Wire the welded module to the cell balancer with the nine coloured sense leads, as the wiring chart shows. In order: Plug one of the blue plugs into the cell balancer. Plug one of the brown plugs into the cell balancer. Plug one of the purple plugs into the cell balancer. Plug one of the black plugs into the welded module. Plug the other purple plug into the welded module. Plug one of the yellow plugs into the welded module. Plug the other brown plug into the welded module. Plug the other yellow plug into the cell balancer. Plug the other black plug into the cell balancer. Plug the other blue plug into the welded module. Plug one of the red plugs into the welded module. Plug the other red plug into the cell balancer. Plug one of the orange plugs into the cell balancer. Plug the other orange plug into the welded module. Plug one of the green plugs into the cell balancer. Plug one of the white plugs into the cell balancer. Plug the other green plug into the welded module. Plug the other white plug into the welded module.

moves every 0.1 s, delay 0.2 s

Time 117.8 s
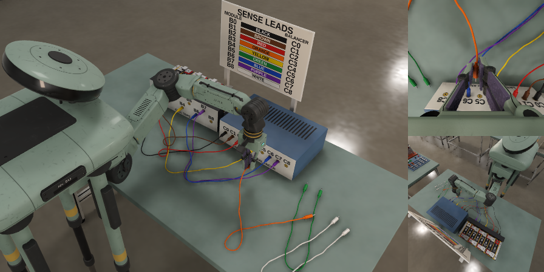C542 R542760511501600500420501560011e464710560

R491510544501502500500e475503512
R494515529e483501507
R497516513e492503504
R499511504
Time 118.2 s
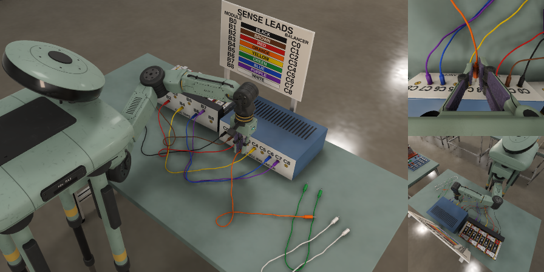C542 R538761529500600499422500563011e455712564

hold
hold
hold
hold
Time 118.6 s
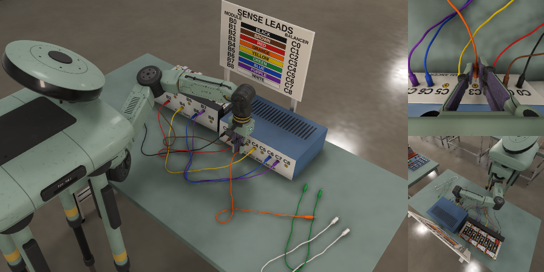C542 R537766532500600500422500563011e453713565

R504500503499500501500
R507501507498500502500
R508501509
R507500509
R504500505
